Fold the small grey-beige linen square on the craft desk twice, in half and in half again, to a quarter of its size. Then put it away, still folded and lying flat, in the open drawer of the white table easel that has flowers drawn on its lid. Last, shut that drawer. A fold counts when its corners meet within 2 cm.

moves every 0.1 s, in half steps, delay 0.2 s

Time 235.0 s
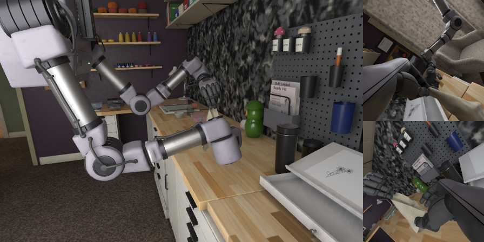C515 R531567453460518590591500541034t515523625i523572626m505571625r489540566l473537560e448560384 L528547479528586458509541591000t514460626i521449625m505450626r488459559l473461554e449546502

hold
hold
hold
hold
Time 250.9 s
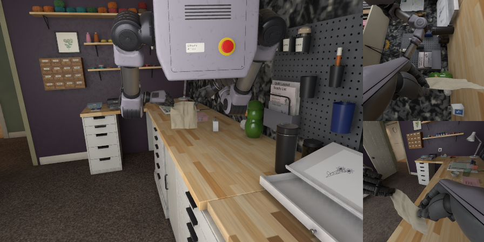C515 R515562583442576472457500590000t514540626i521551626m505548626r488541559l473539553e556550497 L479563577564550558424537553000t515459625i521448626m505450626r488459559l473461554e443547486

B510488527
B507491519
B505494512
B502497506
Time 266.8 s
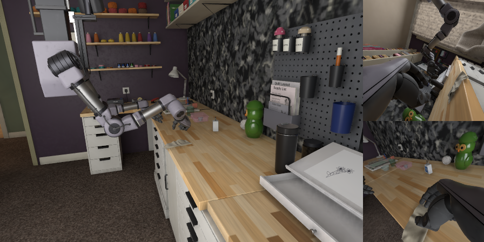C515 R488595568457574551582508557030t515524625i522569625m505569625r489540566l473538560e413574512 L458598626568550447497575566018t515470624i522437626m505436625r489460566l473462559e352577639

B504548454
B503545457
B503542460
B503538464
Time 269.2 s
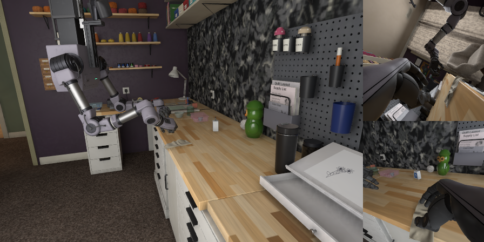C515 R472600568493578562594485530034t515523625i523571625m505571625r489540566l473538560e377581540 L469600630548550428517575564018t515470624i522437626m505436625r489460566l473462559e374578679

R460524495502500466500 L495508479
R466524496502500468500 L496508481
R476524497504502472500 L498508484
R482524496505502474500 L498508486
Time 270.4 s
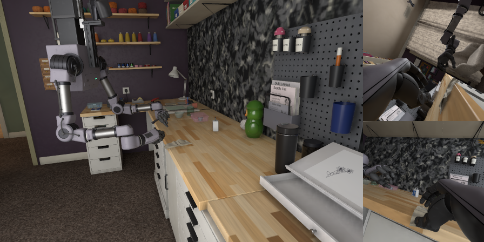C515 R459614567540562568568431523034t515523625i523571625m505571625r489540566l473538560e346585528 L467605619549550428517575564018t515470624i522437626m505436625r489460566l473462559e372581671

R490522499505502476500 L500506486
R492524497505500478500 L498506486
R498524498507500479500 L498506484
R504526501507500479500 L498506482
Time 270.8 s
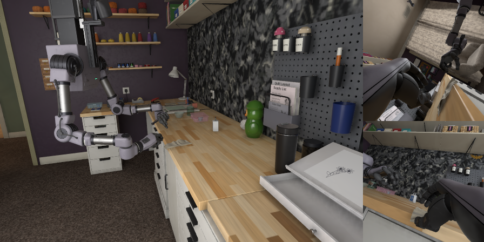C515 R457618566551552569556420520034t515523625i523571625m505571625r489540566l473538560e346584525 L467606616549550428517575564018t515470624i522437626m505436625r489460566l473462559e372582668

R512528504507500481500 L501506480
R515528506506500483500 L501506480
R514520504504500486500 L500504484
R508514501503500492500 L500502488
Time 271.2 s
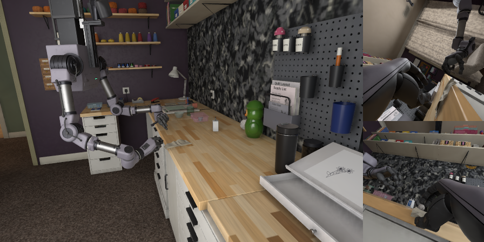C515 R459624566558541571543411515034t515523625i523571625m505571625r489540566l473538560e353584524 L466607612549550428517575564018t515470624i522437626m505436625r489460566l473462559e372582665

R504508501502500496500
hold
hold
hold
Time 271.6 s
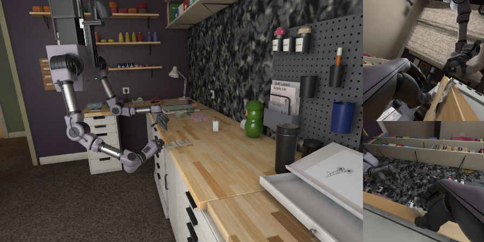C515 R461626567560535571538408513034t515523625i523571625m505571625r489540566l473538560e361584526 L466608610549550428517575564018t515470624i522437626m505436625r489460566l473462559e372583662

R504500502
R510502503
R518504504
R524502505
R527500508
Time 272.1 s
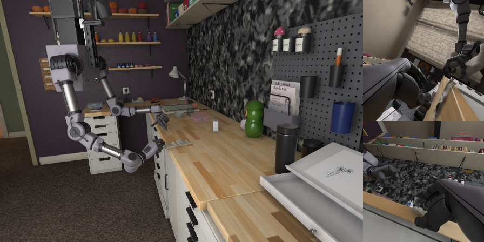C515 R462626567560535571538408513034t515523625i523571625m505571625r489540566l473538560e363583526 L466608610548550428517575564018t515470624i522437626m505436625r489460566l473462559e372583662

R527500508
R525498507
R520494505
R512490502
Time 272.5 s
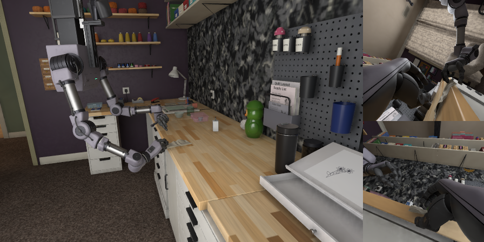C515 R467626569560535572538408513034t515523625i523571625m505571625r489540566l473538560e369582528 L466608610549550428517575564018t515470624i522437626m505436625r489460566l473462559e372583662

R504488501
R500490500
R500494500
hold
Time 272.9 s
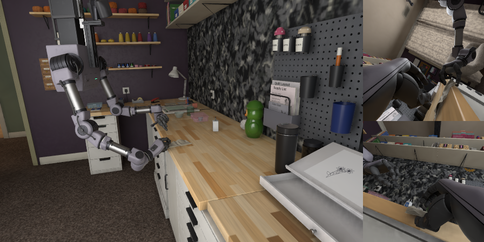C515 R470624569560536571538409513034t515523625i523571625m505571625r489540566l473538560e371582528 L466608610549550428517575564018t515470624i522437626m505436625r489460566l473462559e372583662

hold
Rt500505500i500497500m500496500
Rt500506500i500496500m500495500
Rt500506500i500496500m500495500
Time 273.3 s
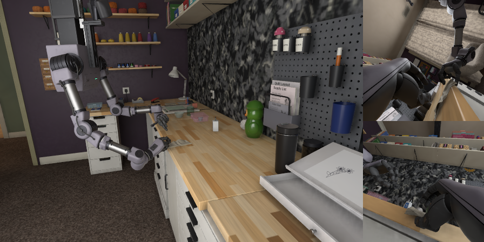C515 R470624569560536571538409513033t515523625i523571625m505571625r489540566l473538560e370582528 L466608610548550428517575564018t515470624i522437626m505436625r489460566l473462559e372583662

Rt500505500i500496500m500495500
Rt500505500i500496500m500495500
Rt500504500i500496500m500495500
Rt500505500i500496500m500495500
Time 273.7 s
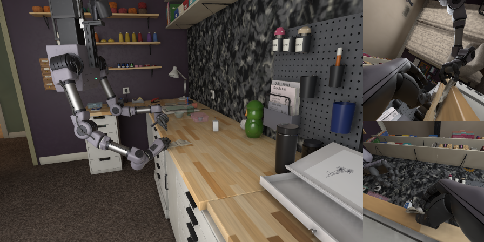C515 R470624569560536571538409513020t515530625i522566625m505564625r489540566l473538560e370582528 L466608610549550428517575564018t515470624i522437626m505436625r489460566l473462559e372583662

Rt500505500i500495500m500495500
Rt500505500i500495500m500495500
Rt500505500i500495500m500495500
Rt500505500i500495500m500495500
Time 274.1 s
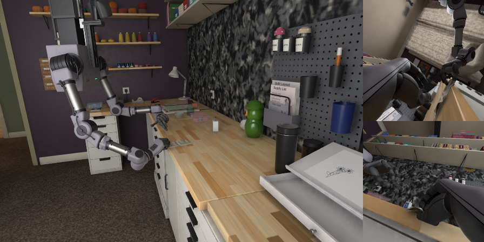C515 R470624569560536571538409513008t515536625i522560625m505558625r489540566l473538560e370582528 L466608610549550428517575564018t515470624i522437626m505436625r489460566l473462559e372583662

Rt500505500i500495500m500494500
Rt500507500i500495500m500494500
Rt500507499i499494499m500494499
Ri499493499
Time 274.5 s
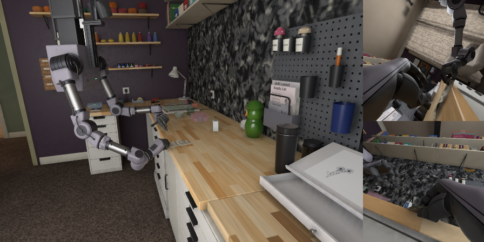C515 R470624569560536571538409513000t515540625i521555626m505552626r489540566l473538560e370582528 L466608610548550428517575564018t515470624i522437626m505436625r489460566l473462559e372583662

Rm500496498
Rt500512497i500496498m500494497r500500499l500500499
Rt501514496i500495498m500493497r500500497l500500497
hold
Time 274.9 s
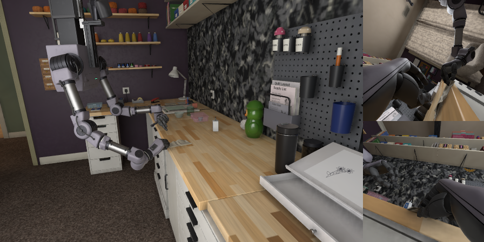C515 R470624569560536571538409513000t515540626i521553626m505551627r489540566l473538560e370582528 L466608610548550428517575564018t515470624i522437626m505436625r489460566l473462559e372583662

Rr500500497l500500497
Rr500500497
Rl500501498
Rr500501498
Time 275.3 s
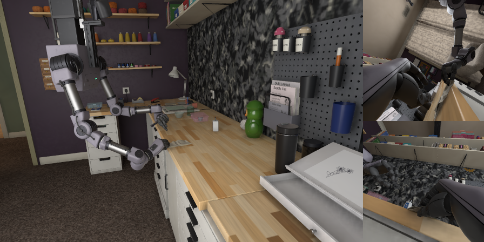C515 R470624569560536571538409513000t515541626i521554626m505552627r489540562l473538556e370582528 L466608610548550428517575564018t515470624i522437626m505436625r489460566l473462559e372583662

R502496502l500501499
R500494502498500504500r500501499l500501499
R498488502497498506500r500501499
R496482499499498510500t500512497m500494497
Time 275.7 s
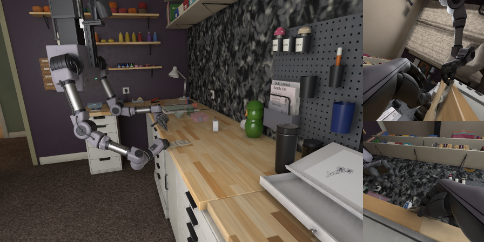C515 R470623569560536571539409514000t515541626i521554626m505551627r488541560l473539554e370582528 L466608610548550428517575564018t515470624i522437626m505436625r489460566l473462559e372583662

R494478499496498512500t500511497i500495498
R492476499496498514500r500500501l500499501
R490472499496498516500
R488470500496500518500
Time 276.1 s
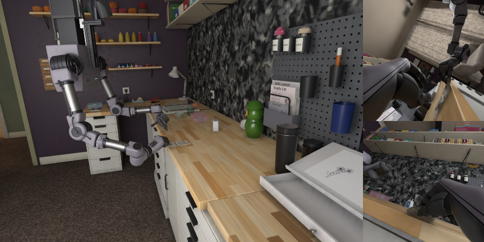C515 R469620569556542571545412517000t515541626i521554626m505551627r488542559l472539554e363583528 L466608610548550428517575564018t515470624i522437626m505436625r489460566l473462559e372583662

R488470500496500518500
R486470502498500516500
R484470502498500518500
R482476502498500518500
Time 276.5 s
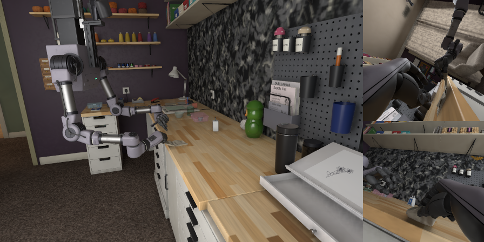C515 R466614569549551570556419520000t515541626i521554626m505551627r488542560l473538555e355585528 L466608610548550428517575564018t515470624i522437626m505436625r489460566l473462559e372583662

R480480501498500518500
R476482501498500518500
R478486499498502516500
R484492500499502510500
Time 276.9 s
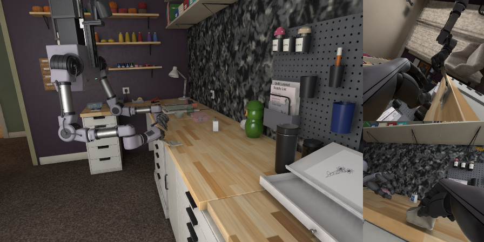C515 R462609569542559569566428521000t515541626i521554626m505551627r488542560l473538555e348585530 L466608610548550428517575564018t515470624i522437626m505436625r489460566l473462559e372583662

R492494501499500506500
hold
hold
hold
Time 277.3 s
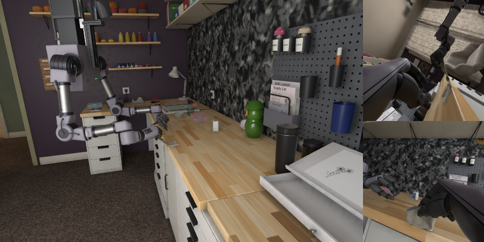C515 R459607569538562569571433521000t515541626i521554626m505551627r488542560l473538555e344586532 L466608610548550428517575564018t515470624i522437626m505436625r489460566l473462559e372583662

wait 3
R496500499
R492500499500498500500
R490500499498496504500
R494498499497494508500
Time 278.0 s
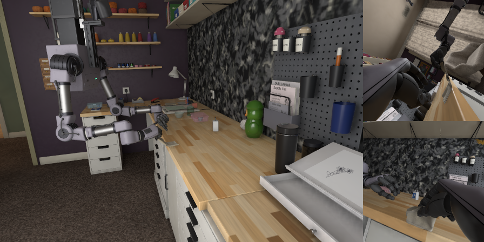C515 R458607569538562569571433521000t515541626i521554626m505551627r488542560l473538555e344586532 L467608610549550428517575564018t515470624i522437626m505436625r489460566l473462559e372583662

R501494504496494514500
R511492507493496521500
R521492511490498527500
R525492509488498529500
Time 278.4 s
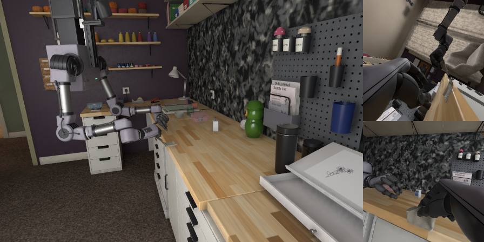C515 R457607570530566568575439526000t515541626i521554626m505551627r488542560l473538555e344586532 L466608610548550428517575564018t515470624i522437626m505436625r489460566l473462559e372583662

R527494510488498531500
R527496512487498535500
R529496512485498534500
R529498512485498534500t501512496
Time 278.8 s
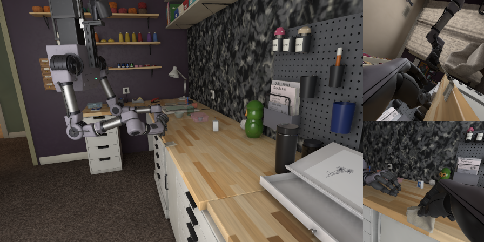C515 R462606572513577563586460531000t515541626i521554626m505551627r488542560l473538555e353586539 L466608610549550428517575564018t515470624i522437626m505436625r489460566l473462559e372583662

R529502512485498534500i499494498m500493496
R527504512485498534500l500501499
R527506512486498532500r500500499
R527508512484498532500m500493497
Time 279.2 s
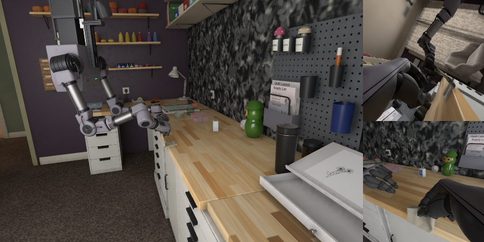C515 R467606574492583555593486535000t515541626i521554626m505551627r488542560l473538555e368584547 L466608610549550428517575564018t515470624i522437626m505436625r489460566l473462559e372583662

R526510514484498532500
R526510514484498532500
R527514512484498530500
R525518511484498528500
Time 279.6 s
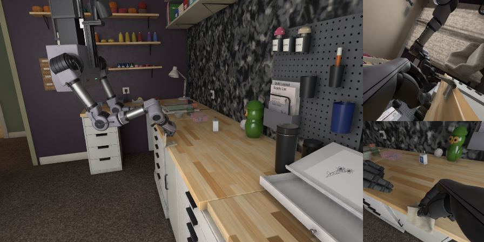C515 R472608576470584546592513536000t515541626i521554626m505551627r488542559l472539554e383578553 L466608610549550428517575564018t515470624i522437626m505436625r489460566l473462559e372583662

R521520511484498526500
R519520511485500524500
R515516506490500517500
R510510503493500511500
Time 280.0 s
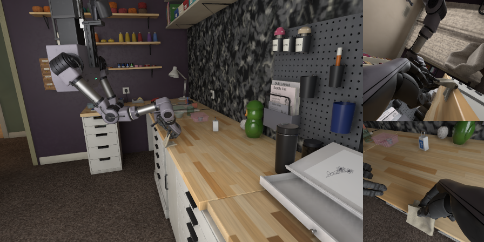C515 R476612578452580536586536535000t515541626i521554626m505551627r488542559l472539554e397569557 L466608610549550428517575564018t515470624i522437626m505436625r489460566l473462559e372583662

R504506501t500512497
R502502502t500511497m500494497r500500501
Rl500499501
hold
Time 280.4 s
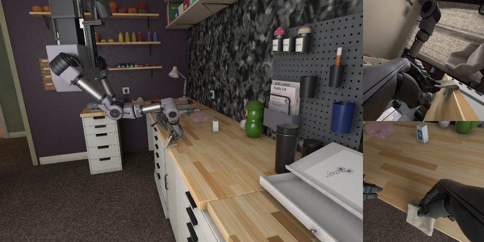C515 R477614579446578533583544533000t515541626i521554626m505551627r488542559l472539554e403564558 L466608610549550428517575564018t515470624i522437626m505436625r489460566l473462559e372583662

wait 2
R502502500500500502500
R504506502498500504500
R506512503497500508500
R505518505496500512500
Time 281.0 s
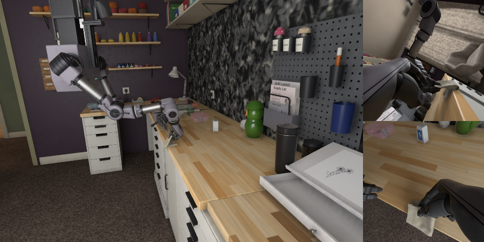C515 R477614579446578533583544533000t515541626i521554626m505551627r488542560l473538555e403564558 L466608610548550428517575564018t515470624i522437626m505436625r489460566l473462559e372583662

R508518503494500511500
R508516503495500509500
R504512502497500506500
R502508500498500504500
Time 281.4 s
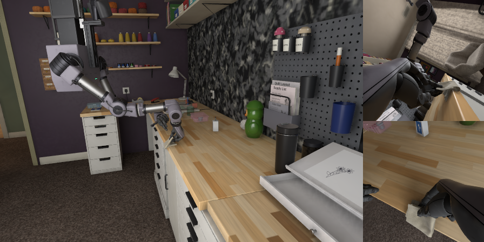C515 R479617580440574530580551532000t515541626i521554626m505551627r488542560l473538555e408559558 L466608610549550428517575564018t515470624i522437626m505436625r489460566l473462559e372583662

hold
hold
hold
hold
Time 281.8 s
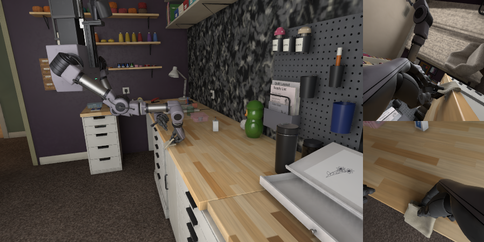C515 R479619580438573529578555531000t515541626i521554626m505551627r488542560l473538555e411556558 L466608610549550428517575564018t515470624i522437626m505436625r489460566l473462559e372583662

R498502504t501516495i499492497m500492495r500499501
R497502506502500498500t501519494i499491497m500490495
R499502506505500491500t501513496i499494498m500494496r500499501l500500501
R502502502509500481500t500508497m500496497r500499504l500499503
R500500500509500475500t500499498i500499499m500501498r500499505l500499504
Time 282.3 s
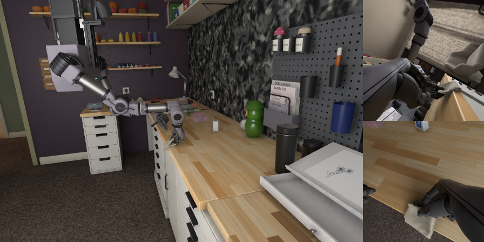C515 R479619581438573529578554531000t515542626i521554626m505552627r489541561l473538555e411557558 L467608610549550428517575564018t515470624i522437626m505436625r489460566l473462559e372583662

R500500500510500473500t500502498i500496499m500498498r500500504l500500504
R502498500512500473500t500500498i500499499m500501499l500500502
R502498500511500475500m500502499
R502498500509500475500t500497499i500504499m500506499
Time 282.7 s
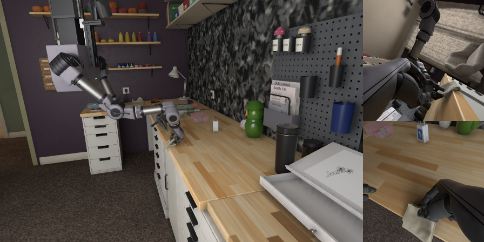C515 R480620581451580534586538534000t515540625i521553626m505552626r489540565l473538559e402564558 L466608610548550428517575564018t515470624i522437626m505436625r489460566l473462559e372583662

R502498502509500475500t500498499i500503499m500503500
R502498502511500475500t500495500i501505500m500504501
R502498500512500473500m500503501
R500498498511500475500t500494501i501506501m500506500
